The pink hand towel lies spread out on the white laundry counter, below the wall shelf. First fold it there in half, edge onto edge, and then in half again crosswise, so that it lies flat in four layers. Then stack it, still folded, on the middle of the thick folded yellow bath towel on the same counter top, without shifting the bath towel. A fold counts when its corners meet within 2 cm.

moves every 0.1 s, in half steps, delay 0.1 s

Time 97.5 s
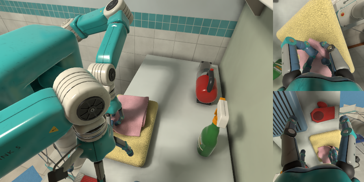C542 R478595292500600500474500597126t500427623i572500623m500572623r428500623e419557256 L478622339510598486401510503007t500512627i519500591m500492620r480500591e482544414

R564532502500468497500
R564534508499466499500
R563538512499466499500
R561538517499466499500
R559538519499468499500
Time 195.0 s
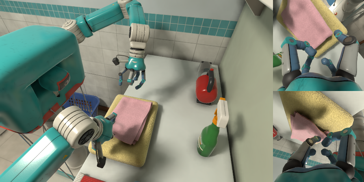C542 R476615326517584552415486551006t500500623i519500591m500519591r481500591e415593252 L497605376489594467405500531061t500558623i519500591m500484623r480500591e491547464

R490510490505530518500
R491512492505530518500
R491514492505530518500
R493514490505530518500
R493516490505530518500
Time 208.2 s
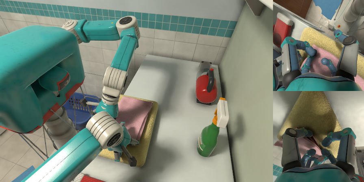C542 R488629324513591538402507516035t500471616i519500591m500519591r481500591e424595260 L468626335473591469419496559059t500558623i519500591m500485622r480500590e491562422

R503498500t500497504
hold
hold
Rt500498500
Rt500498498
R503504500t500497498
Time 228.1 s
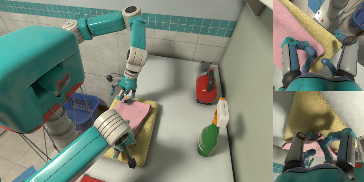C542 R488626325504591541405492529008t500484621i519500591m500505621r481500591e428594262 L485624375470594485413479544060t500558623i519500591m500485622r480500590e495558454

Rt500503499
hold
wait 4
Rt500489500
hold
Rt500490500
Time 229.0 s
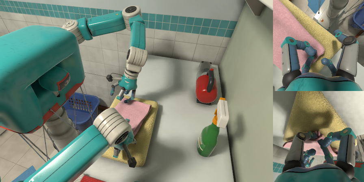C542 R488625325505591541405492529008t500484621i519500591m500505622r481500591e428594262 L485624375470594485413479544060t500558623i519500591m500485622r480500590e495558454

Rt500494499
Rt500497499
hold
hold
hold
hold
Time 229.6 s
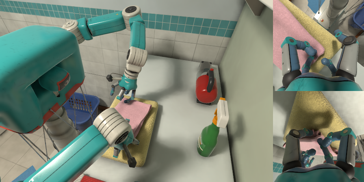C542 R488625325505591541405492529019t500472620i519500591m500504621r481500591e428594262 L485624375470594485413479544060t500558623i519500591m500485622r480500590e495558454

R499486501
R496474502
R489466500
R479466502
R473474502
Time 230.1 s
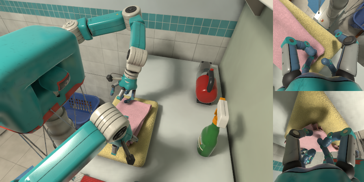C542 R487621325505591541405492529019t500472620i519500591m500504621r481500591e428592262 L485624375470594485413479544060t500558623i519500591m500485622r480500590e495558454

R473486502
R483494501
R493496502
hold
L499496501
L499484501
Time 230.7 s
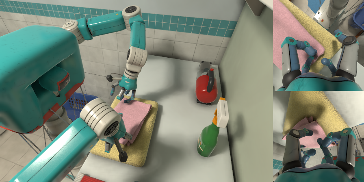C542 R482617325505591541405492529019t500472620i519500591m500504621r481500591e426591260 L485624375470594485413479544060t500558623i519500591m500485622r480500590e496558454

L500464503
L491452489497502497500
L479450467494504497500
L467462444491506497500
L462478429491506497500
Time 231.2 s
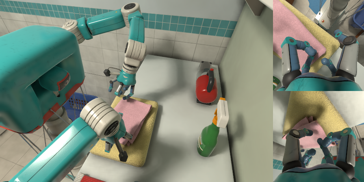C542 R482617325505591541405492529019t500472620i519500591m500504621r481500591e426591260 L483616372471594483413481546061t500558623i519500591m500484623r480500590e495554452

L460492426491506495500e495494435
L458502431491508495500e492494438
L463508440491506495500
L470512453493506496500
L481508471
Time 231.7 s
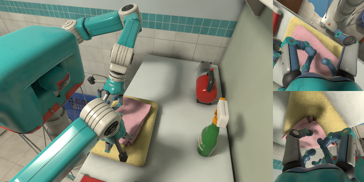C542 R482617325505591541405492529019t500472620i519500591m500504621r481500591e426591260 L474614354473594479416488552061t500558623i519500591m500484623r480500590e493553436

hold
L497498500499500499500
hold
hold
L496506502
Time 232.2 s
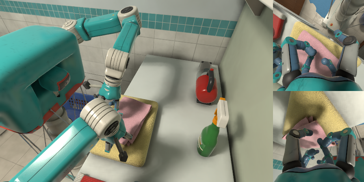C542 R482617325505591541405492529019t500472620i519500591m500504621r481500591e426591260 L471616349474594477417491554061t500558623i519500591m500484623r480500590e493554433

L493518502
L493522502
L494520500
L496514502
L494506503
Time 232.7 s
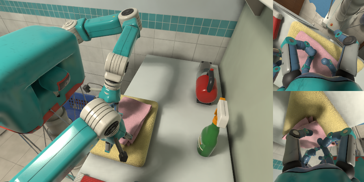C542 R482617325505591541405492529019t500472620i519500591m500504621r481500591e426591260 L470620349474594477416490554061t500558623i519500591m500484623r480500590e493556432

L493500504
L492498506
L492498506
L492498503
L493496502
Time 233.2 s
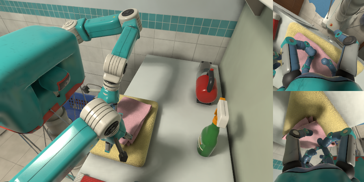C542 R482617325505591541405492529019t500472620i519500591m500504621r481500591e426591260 L468622350474594477417491554061t500558623i519500591m500484623r480500590e493557433

hold
hold
Rm500505502 L499498501
Rm500506500
Rm500506500
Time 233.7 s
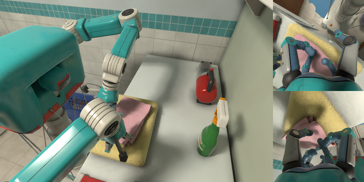C542 R482617325505591541405492529020t500472620i519500591m500505622r481500591e426591260 L468622350474594477417491554061t500558623i519500591m500484623r480500590e493556433

Rm500506500
Rm500507500
Rm500508501
Rm500508501
Rm500510502
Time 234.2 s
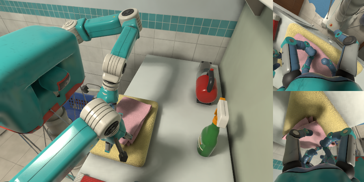C542 R482617325505591541405492529030t500472620i519500591m500515622r481500591e426591260 L468622350474594477417491554061t500558623i519500591m500484623r480500590e493556433

Rm500510502
Rm500510502
Rm500510501
Rm500510501
Rm500510500 L497494500
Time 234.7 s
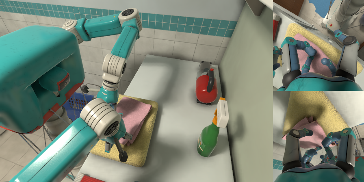C542 R482617325505591541405492529043t500472620i519500591m500529624r481500591e426591260 L468622350474594477417491554061t500558623i519500591m500484623r480500590e493556433

R501500499500494500500m500510500 L497480500
R506502497499488501500m500510500 L501464499
R508502497500486503500m500510499 L523458505501498501500
R511502497500486503500t500499500m500510499 L547460511506494503500
R511504497499484501500m500507499 L566474515507494504500e502496513
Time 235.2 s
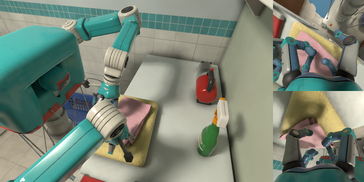C542 R484618324500591542403490521057t500472620i519500591m500543624r481500591e427591261 L471615351474594477416489553061t500558623i519500591m500484623r480500590e493554434

R510504498499484501500t500499501 L574488515507494504500
R508502497499486501500t500499501 L578500516506494503500
R508502497499486501500t500498502 L578508516506494503500
R508502497499486501500t500497502 L573514513507496504500
R508502497500486503500 L564518511509496503500
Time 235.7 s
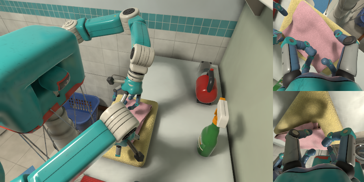C542 R487620324493591540401489508065t500470622i519500591m500548623r481500591e431590265 L490614355472594481414484548061t500558623i519500591m500484623r480500590e494557436

R508502497501486501500t500498501 L553518508507496501500
R508502497500486500500 L543516507504496501500
L524508504503498500500
hold
hold
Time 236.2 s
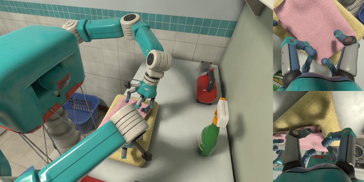C542 R489621323487591539401488496068t500467623i519500591m500548623r481500591e434590268 L504618357470594486413479544061t500558623i519500591m500484623r480500590e494562433

hold
R496508502 L499508501
R494518500 L499520501
R494520500 L497522500
R496514502 L497516500
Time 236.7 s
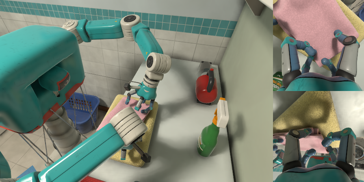C542 R488624323487591539401488497068t500467623i519500591m500548623r481500591e433591267 L504622357470594486413479544061t500558623i519500591m500484623r480500590e495563433

R497510503 L497512500
R499506501 L499506501
L502502504
L505502510
R497502500499500501500 L506500514
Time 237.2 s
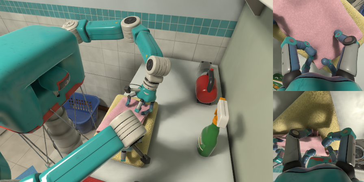C542 R488626323488591539401488497067t500468623i519500591m500548623r481500591e433593267 L504624357470594485413479544060t500558623i519500591m500484622r480500590e495565433

L508498515
L509498514
L509498514e502494504
hold
L502498504
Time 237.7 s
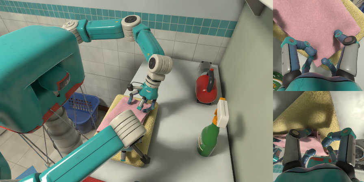C542 R488626323488591539401488497067t500468623i519500591m500548623r481500591e433593267 L506624361470594486413479544059t500558623i519500591m500485622r480500590e495564435

hold
hold
L502498504
L503500508
L505500510
L506498511
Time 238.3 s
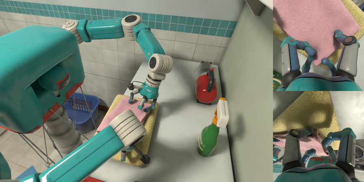C542 R488626323488591539401488497067t500468623i519500591m500548623r481500591e433593267 L507624362470594485413479544059t500558623i519500591m500485622r480500590e496564436

L506498508
L504498507
hold
L500498503
hold
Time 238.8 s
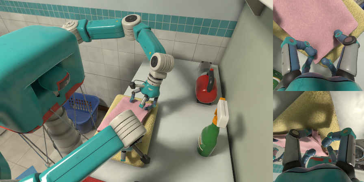C542 R488626323488591539401488497067t500468623i519500591m500548623r481500591e433593267 L508624363470594485413479544059t500558623i519500591m500486622r480500590e496564438

hold
L501480501
R497500500 L500462503
R500494500 L482456510
R500486500 L460462520
R500476500 L444472527501500501500
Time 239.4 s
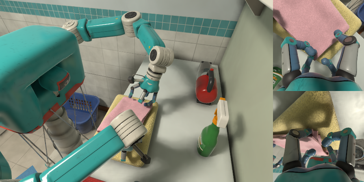C542 R488625323487591539401488497067t500467623i519500591m500548623r481500591e433593267 L506618365470594486413479544060t500558623i519500591m500484623r480500590e496561439

R500470497 L439486530
R501468496 L437500529e497484541
R500470497 L439508527e497486535
R497482497 L447512524
R497492500 L457512520
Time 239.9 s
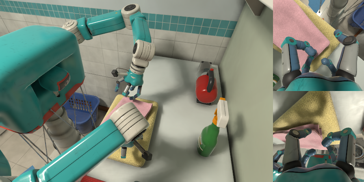C542 R489619322487591539401487497068t500467623i519500591m500548623r481500591e434589268 L490617373470594486413479544061t500558623i519500591m500484623r480500590e495556451

L473508511
hold
hold
R499496501
R499494501500500497500
hold
